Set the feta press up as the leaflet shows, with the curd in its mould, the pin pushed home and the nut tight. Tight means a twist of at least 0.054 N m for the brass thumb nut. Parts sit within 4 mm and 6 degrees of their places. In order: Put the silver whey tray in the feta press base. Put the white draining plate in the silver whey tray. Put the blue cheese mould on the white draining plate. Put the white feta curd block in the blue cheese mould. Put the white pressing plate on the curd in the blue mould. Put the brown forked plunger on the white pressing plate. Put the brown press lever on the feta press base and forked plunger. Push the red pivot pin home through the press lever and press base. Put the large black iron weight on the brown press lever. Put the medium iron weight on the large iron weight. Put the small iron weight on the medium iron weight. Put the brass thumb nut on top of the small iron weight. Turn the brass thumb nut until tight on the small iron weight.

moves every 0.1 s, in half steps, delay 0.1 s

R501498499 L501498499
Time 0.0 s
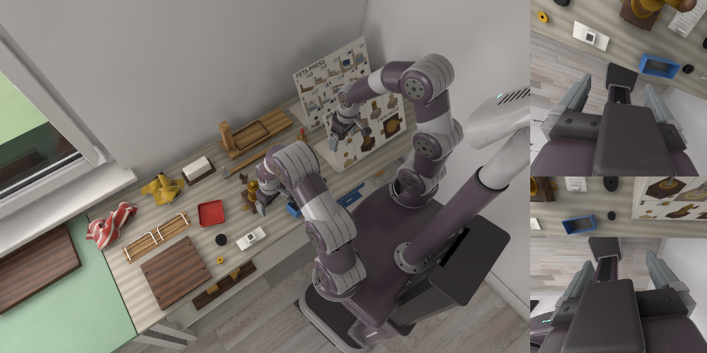C560 R548753431500600500570500571094e579646393 L483779382500600500570500571094e502663350

B504499498
B513496493
B526492486
B538488479
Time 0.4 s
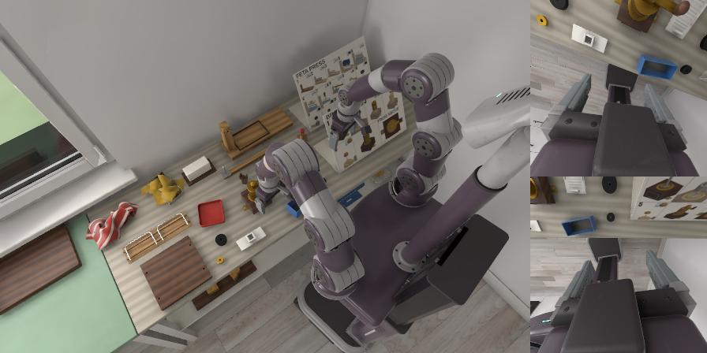C560 R548753433500600500571500570094e578646396 L482779385500600500571500570094e501663353

B547485474
B553483471
B557482469
B557482469
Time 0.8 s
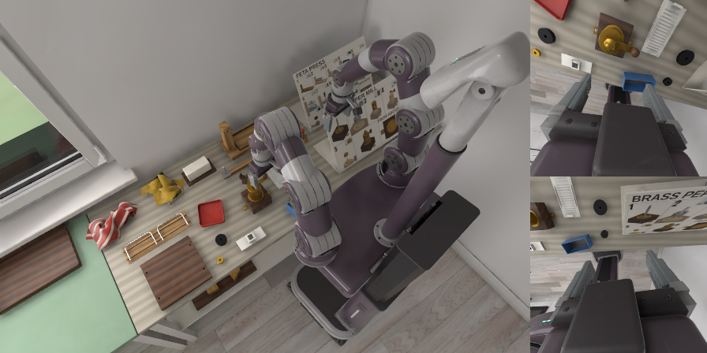C560 R546753459500600500577500563094e572646419 L476779418500600500577500563094e492663384

L502498497 B552483471
B545485474
B536488480
B525492487
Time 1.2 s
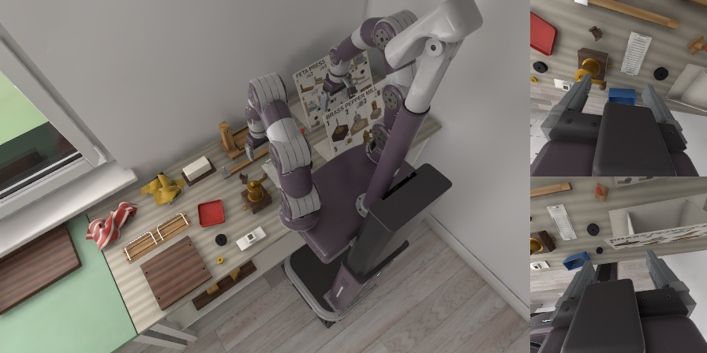C560 R546753478500600500582500558094e570645434 L474779442500600500582500558094e488663404

B512497493
hold
R499496490
hold
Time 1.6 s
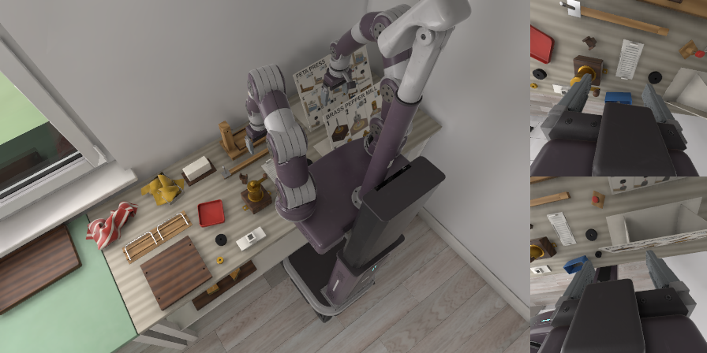C560 R547753482500600500583500556094e570645439 L474779447500600500583500556094e486662412

hold
hold
hold
hold
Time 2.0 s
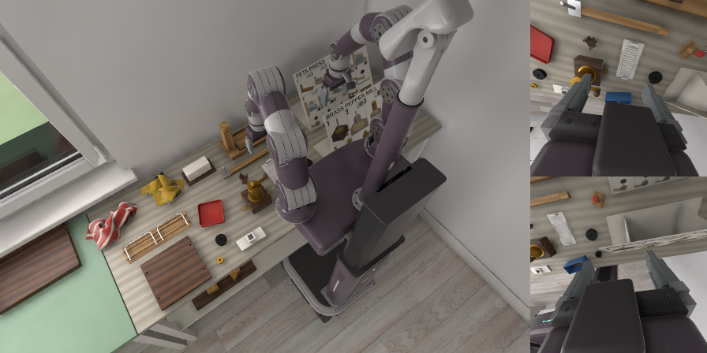C560 R547753483500600500583500556094e569646440 L473779448500600500583500556094e486663413

hold
L484506492502498501500
L462516489503498502500
L442524484504496505500
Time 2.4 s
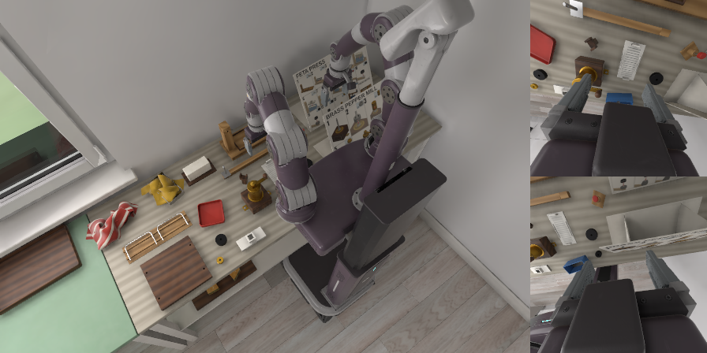C560 R547753482500600500583500556094e570645440 L471780447500600501582500557094e485663413

L429530478504496505500
L416538473506496506500
L406544469508494507500
L400542468507492509500
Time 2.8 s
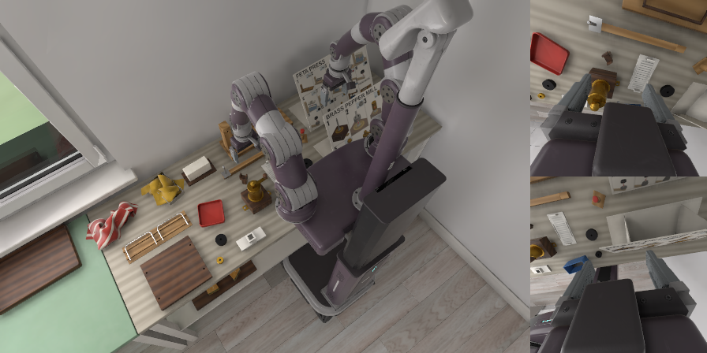C560 R547753482500600500583500556094e570646440 L452789441496600505580500560094e472670412

L397540469507492509500
L399540470508494510500
L398542471508494510500
L396542470510494511500
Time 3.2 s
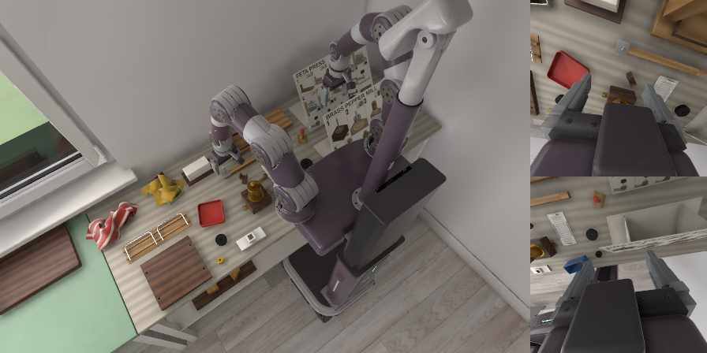C560 R547753482500600500583500556094e570646440 L433798436492599509577501564094e461677410

L395540469511494513500
L397538469511492513500
L398538467512492514500
L401540466514494515500
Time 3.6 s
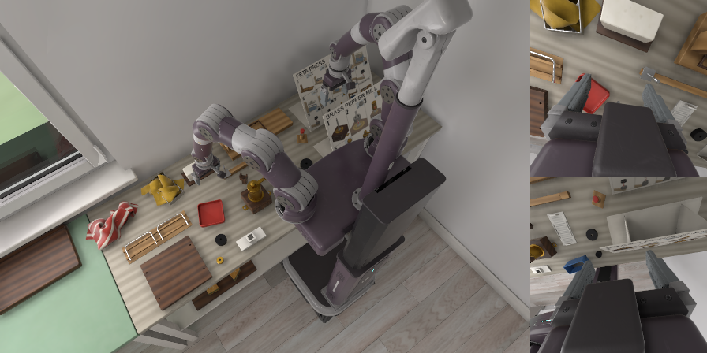C560 R547753482500600500583500556094e570645440 L410807430484597516574501568094e448688404

L400540468514494515500
L399538470515494514500
L399536470515494514500
L410532471512494514500
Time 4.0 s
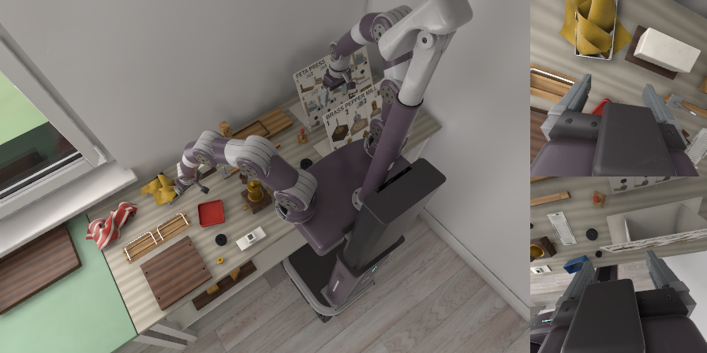C560 R547753482500600500583500556094e570645440 L388816423474593525571500571094e442704393

L425528478511494513500
L445524486510496511500
L465520493508498507500
L480510498504498505500
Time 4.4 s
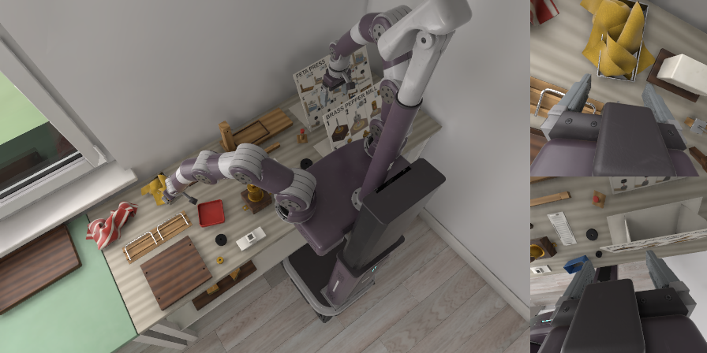C560 R546753482500600500583500556094e570645440 L373823419467589531568500573094e438719387

hold
hold
hold
hold
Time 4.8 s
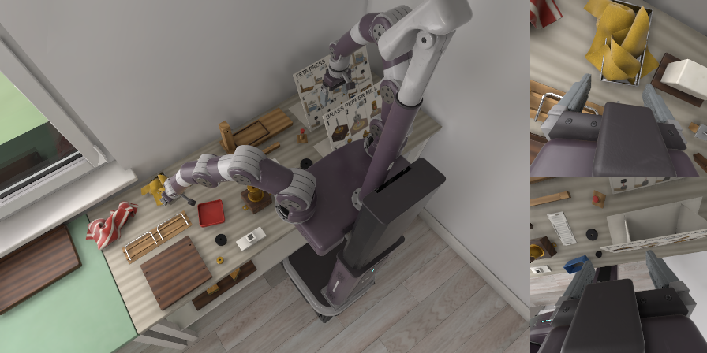C560 R547753482500600500583500556094e570646440 L372824419466588532568500573094e438723386

hold
L503496499
L504494500
hold
hold
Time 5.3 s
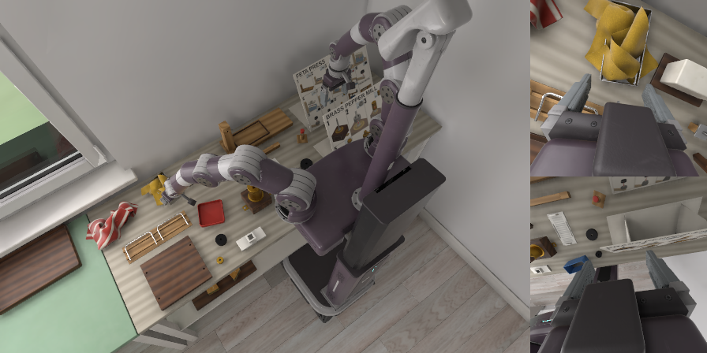C560 R547753482500600500583500556094e570646440 L372823419466588532568500573094e438722386

hold
L488510521
L475524538
L477532531
L486530515
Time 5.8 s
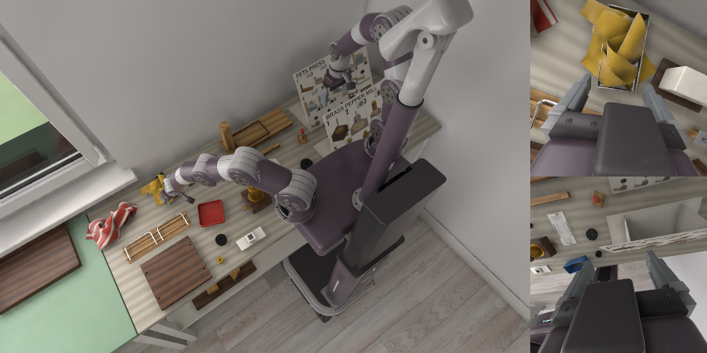C560 R547753482500600500583500556094e570646440 L369826423466588532568500573094e435726389

L494524506
L498518503
L499510502
hold
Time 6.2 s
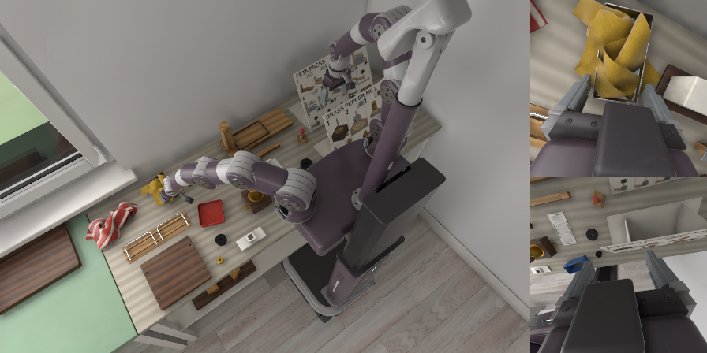C560 R547753482500600500583500556094e570645440 L367832426466589532568500573094e434734390

R502500501 L503500499
L503498499502500501480
hold
hold
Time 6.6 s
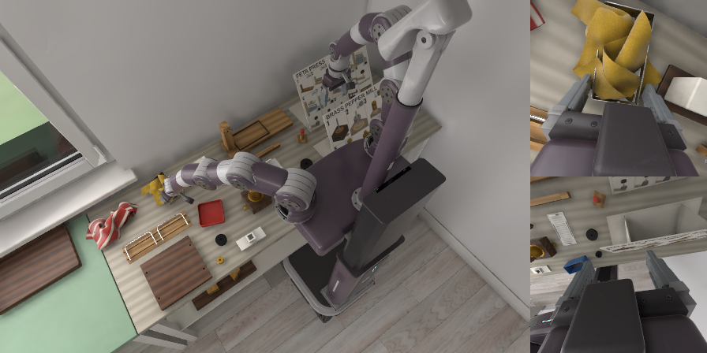C560 R546753482500600500583500556094e570646440 L367833426466588532568500573092e434735390

hold
L503498499
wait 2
L507494497
L512488496
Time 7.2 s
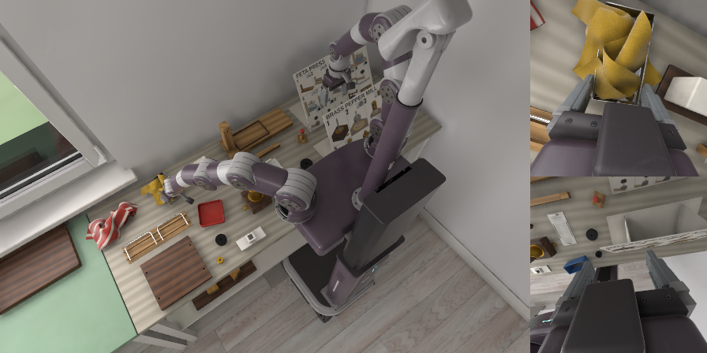C560 R546753482500600500583500556094e570646440 L367833426466588532568499573086e435735389

L523480493498500499500
L531478491497500498500
L523484493
hold
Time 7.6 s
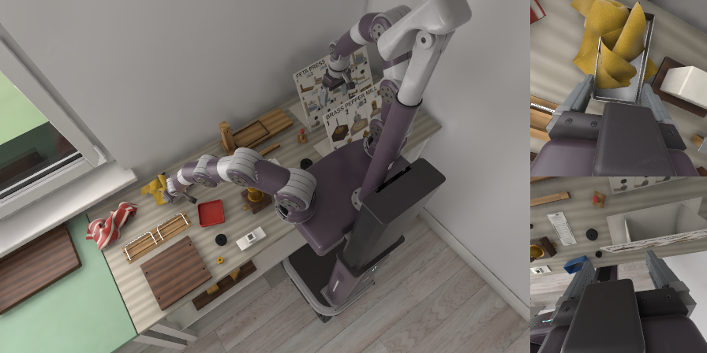C560 R546753482500600500583500556094e570646440 L371830424467589531568500573086e436729389

hold
hold
hold
L516486493498500499500
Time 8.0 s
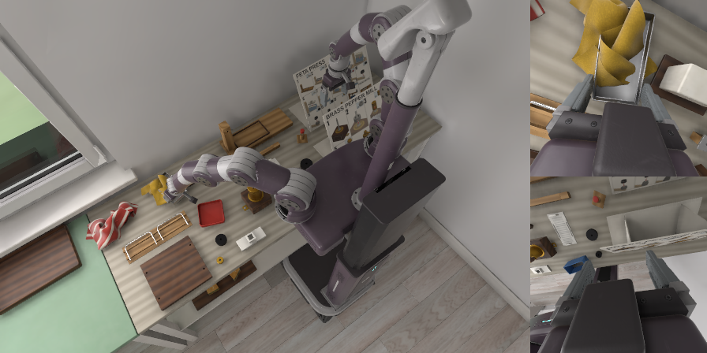C560 R546753482500600500583500556094e570646440 L372830424467589531568500573086e436728389

L532476486497498498500
L543468479498498496500
L551464473498500496500
L557460467
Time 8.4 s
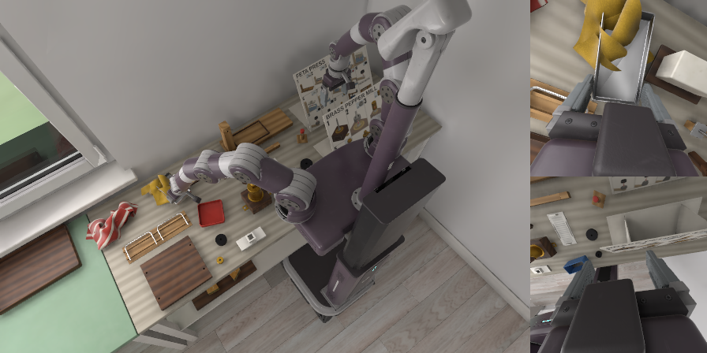C560 R546753482500600500583500556094e570646440 L378825421468590529567500574086e438722389

L563458461500500500500
L567456459503502502500
L565454458504502505500
Re501500498 L561452460504500505500e562458467
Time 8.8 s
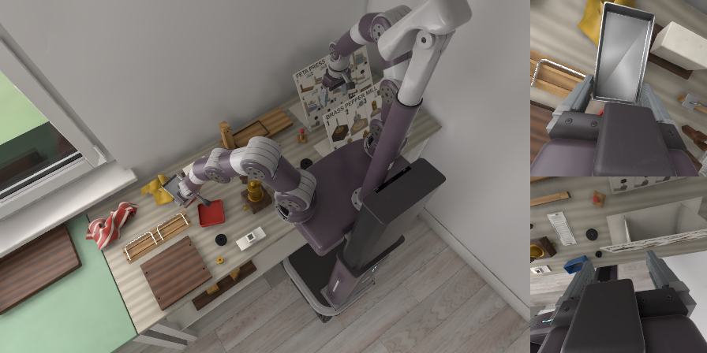C560 R546753482500600500583500556094e569646440 L393815411466589530568501574086e454709380

Re501502498 L556452468503498502500e545448476
Re500504500 L547448484502494492500e520434491
L540440496500490484500
L540428503500486477500
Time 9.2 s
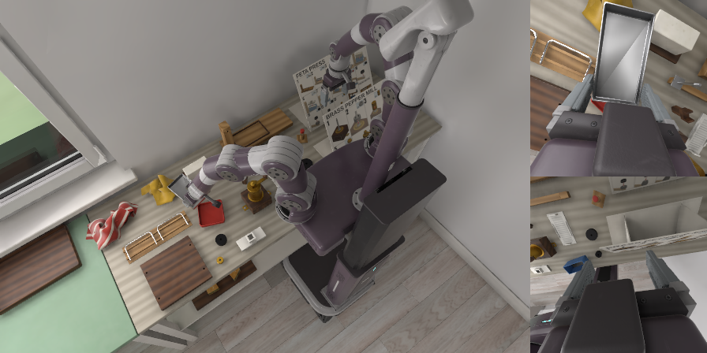C560 R547753482500600500583500556094e570646440 L402805407467589531565498576086e460700377

L545418506500484472500
L552410506500482472500
L552408506497480477500
L550408509493478489500
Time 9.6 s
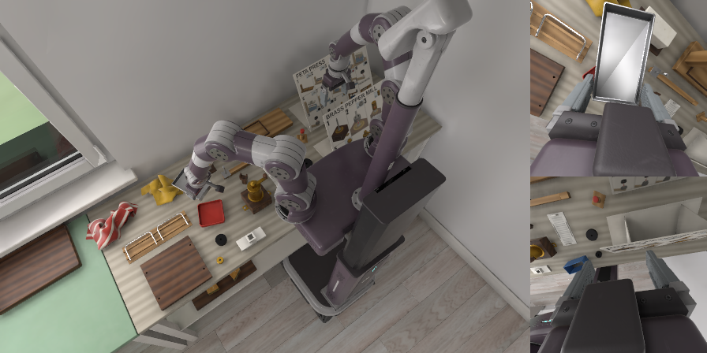C560 R546753482500600500583500556094e570646440 L412788408480594527553487584086e458677380

L547414512489476498500
L535430507488480504500
L524448503490486508500
L515462502495490509500
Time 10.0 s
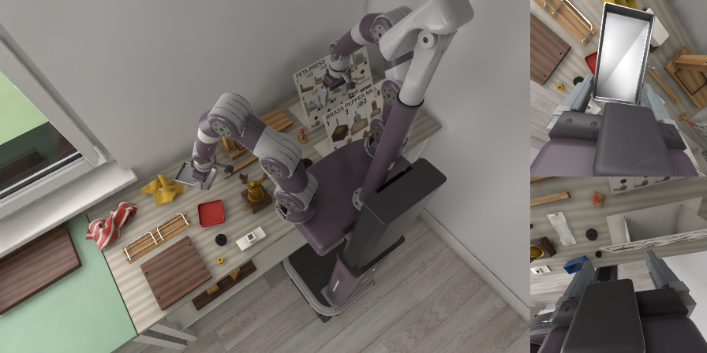C560 R547753482500600500583500556094e570646440 L421770410476596515538495592086e466655384

L512468503496490507500
L509478501497494505500
L505490499498498503500
hold
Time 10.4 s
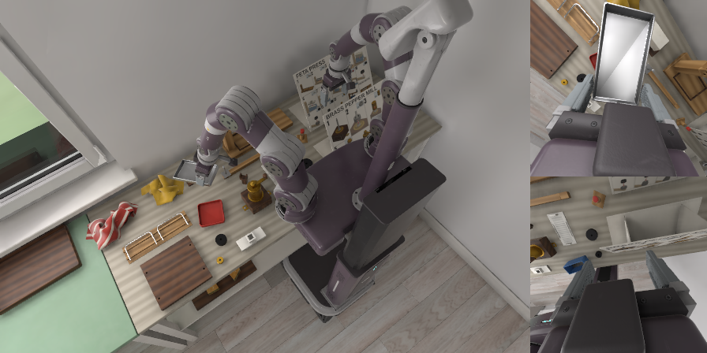C560 R547753482500600500583500556094e570646440 L422766410472595511534499594086e470652384

hold
hold
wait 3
L502498497
hold
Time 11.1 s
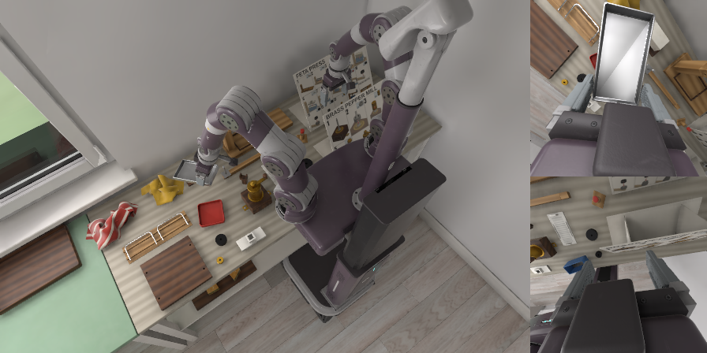C560 R547753482500600500583500556094e570646440 L422766410472595511534499594086e471652384

hold
hold
B502496500
B505487500
B508476500
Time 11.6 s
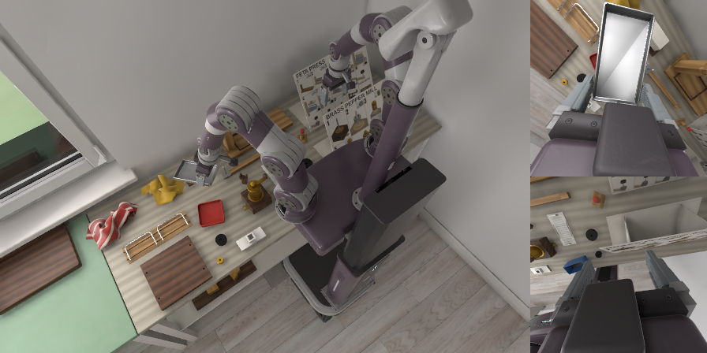C560 R547753483500600500583500556094e570646440 L422766410472595511534499594086e471652385

L508494507 B512465500
B516456499
B518448499
B520443500
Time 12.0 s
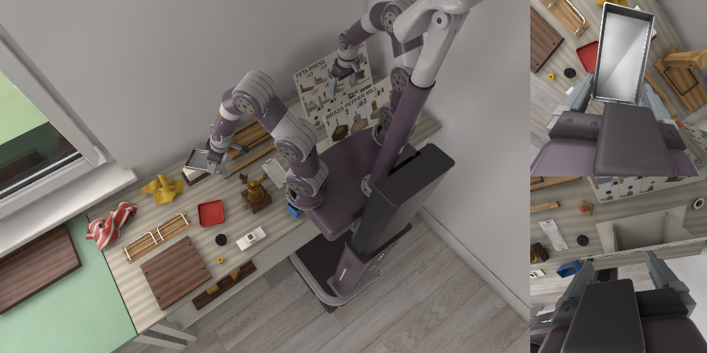C560 R560753500500600500583500556094e583646458 L435766428472595511534499594086e484652402

B521440500
B522439499
B521440499
B520442500
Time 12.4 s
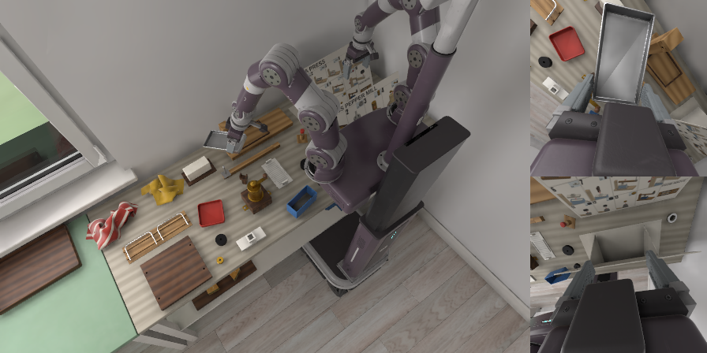C560 R574753520500600500583500556094e595646474 L450766448472595511534499594086e496652419

B519447500
B517454500
B513462500
B510472500
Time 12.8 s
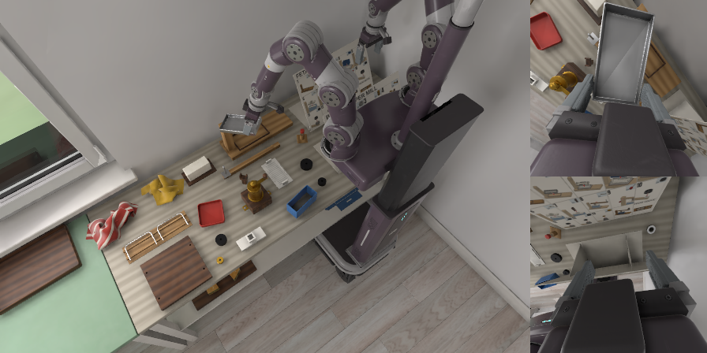C560 R590754541500600500583500556094e612646497 L465766468471595511534499594086e513652442

B506483499
hold
hold
hold
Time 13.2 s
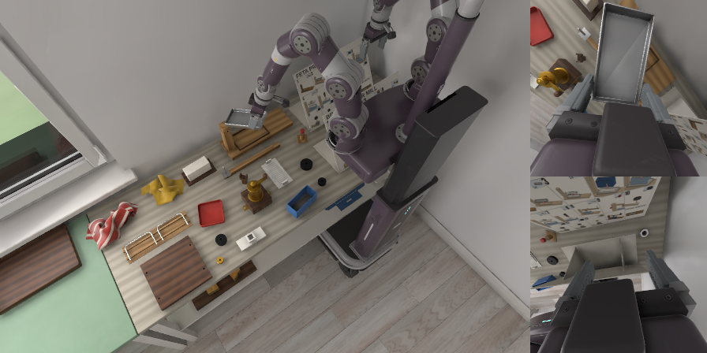C560 R592753544500600500583500556094e615646501 L468766472472595511534499594086e516652446

hold
hold
hold
hold
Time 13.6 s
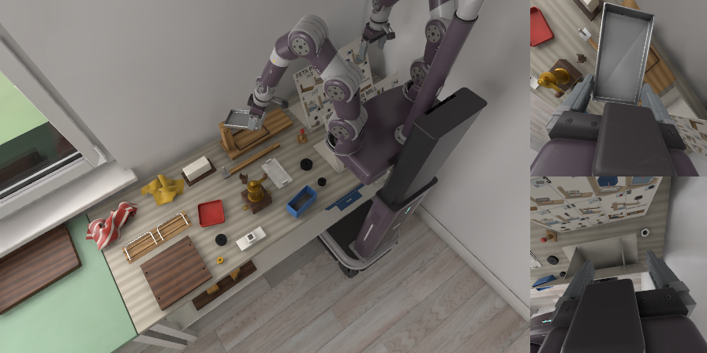C560 R592753544500600500583500556094e615646501 L467766472472595511534499594086e516652446

hold
L501500498
L508510507500494500500
L516522516499488502500
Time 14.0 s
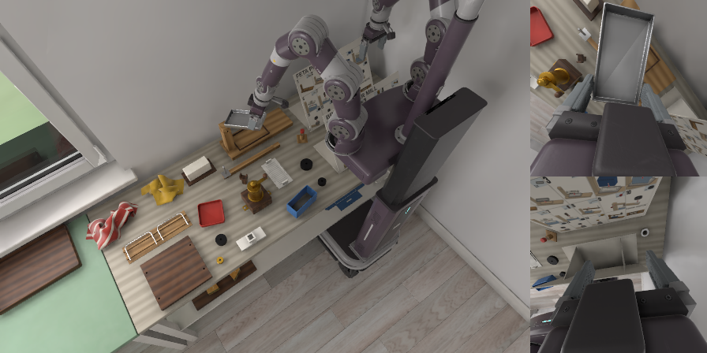C560 R592753543500600500583500556094e615646501 L467767472472595511533499594086e516653446

L522532525498482503500
L528542531499476502500
L533552538499470502500
L533562545498468503500
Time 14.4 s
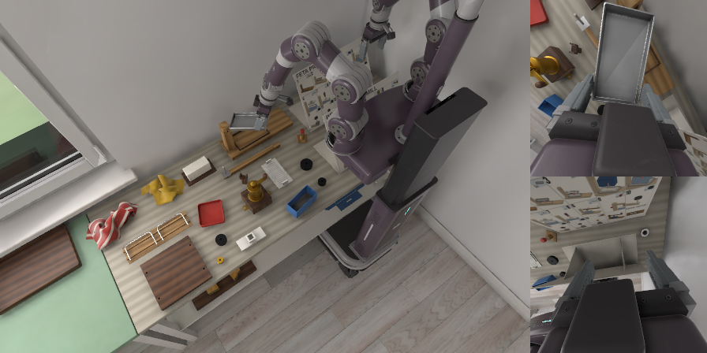C560 R592753544500600500583500556094e615646501 L472775478470595504518501598086e518660450

L528564551499466506500
L519566553499466506500
L508568553500466507500
L499572553500466507500
